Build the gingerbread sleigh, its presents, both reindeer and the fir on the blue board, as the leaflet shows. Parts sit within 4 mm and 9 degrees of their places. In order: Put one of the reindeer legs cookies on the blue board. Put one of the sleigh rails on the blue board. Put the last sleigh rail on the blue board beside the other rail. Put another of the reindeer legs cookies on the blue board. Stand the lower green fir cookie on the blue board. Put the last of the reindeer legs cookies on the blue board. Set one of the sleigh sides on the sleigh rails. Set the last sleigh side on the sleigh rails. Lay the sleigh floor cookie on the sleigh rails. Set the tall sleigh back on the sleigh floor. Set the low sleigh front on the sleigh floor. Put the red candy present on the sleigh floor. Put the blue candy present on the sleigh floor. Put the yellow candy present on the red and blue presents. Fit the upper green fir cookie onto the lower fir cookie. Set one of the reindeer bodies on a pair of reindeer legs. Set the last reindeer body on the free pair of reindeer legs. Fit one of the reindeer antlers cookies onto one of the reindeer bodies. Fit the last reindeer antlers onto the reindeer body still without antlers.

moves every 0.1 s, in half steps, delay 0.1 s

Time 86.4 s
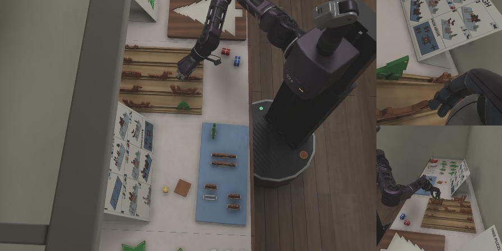C568 R493844445483598505423490437019t512523605i520555605m505556605r492534555l482533550e541789520

hold
hold
hold
B504499500
B515498500
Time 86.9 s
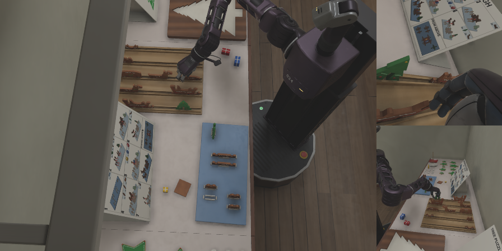C568 R493844444483598505423490437019t512523605i520555605m505556605r492534555l482533550e541788519

B530495500
B544493500
B554491500
B558490500
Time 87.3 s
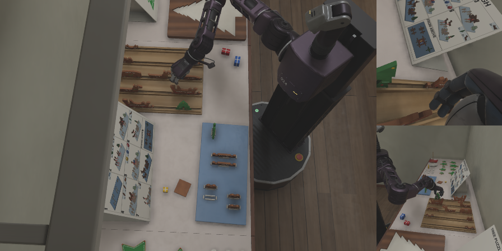C568 R484844440483598505423489437019t512523605i520555605m505556605r492534555l482533550e530788514

B557490501
B550491501
B540493500
B524496500
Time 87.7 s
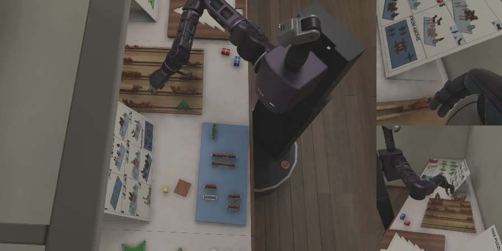C568 R462845429483598505423490437019t512523605i520555605m505556605r492534555l482533550e510788504

hold
hold
hold
hold
